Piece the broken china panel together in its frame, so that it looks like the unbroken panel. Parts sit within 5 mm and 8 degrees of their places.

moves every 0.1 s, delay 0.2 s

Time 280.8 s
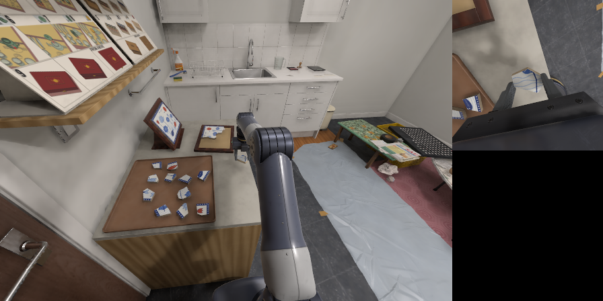C539 R523651413500600499600500503056e532567333

B499492500
B500497504
B500495509
B500490516
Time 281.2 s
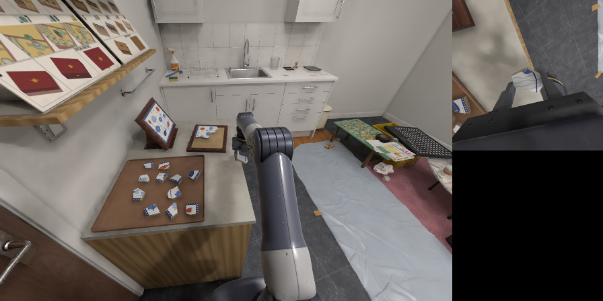C539 R523651413500600499600500503056e530567333

B501485523
B501481529
B501477536
B501473542
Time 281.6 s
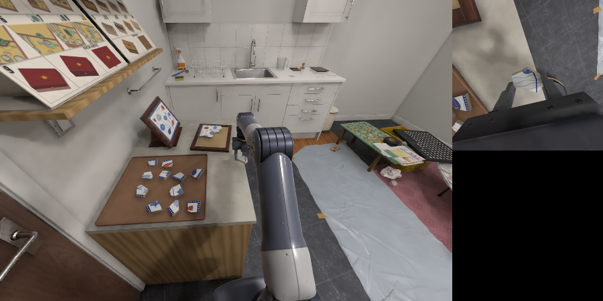C539 R523651413500600499600500503056e530567333

B501469548
B501466554
B502463559
B503461563
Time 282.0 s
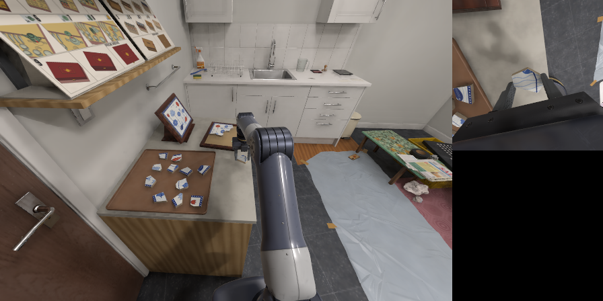C539 R523651413500600499600500503056e530567333

B503457568
B503455571
B503452575
B503451577
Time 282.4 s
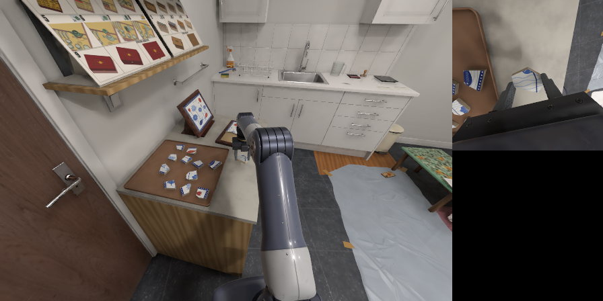C539 R523651413500600499600500503056e531567333

B504449580
B504449581
B504448582
B504448583
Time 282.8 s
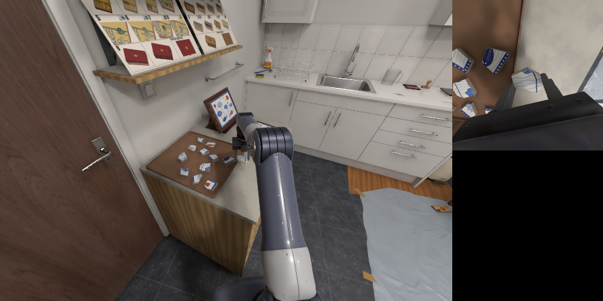C539 R523651413500600499600500503056e530567333

B504448583
B504447584
B503449580
B503450579
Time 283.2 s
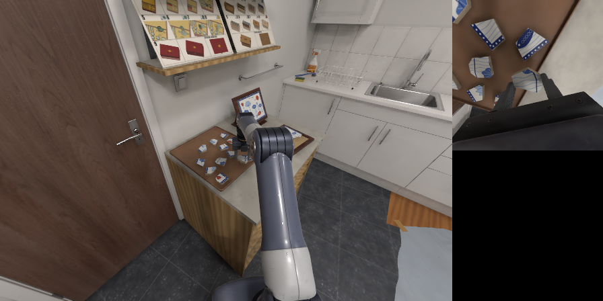C539 R523651413500600499600500503056e530567333

B504450579
B504452576
B503454572
B503457568
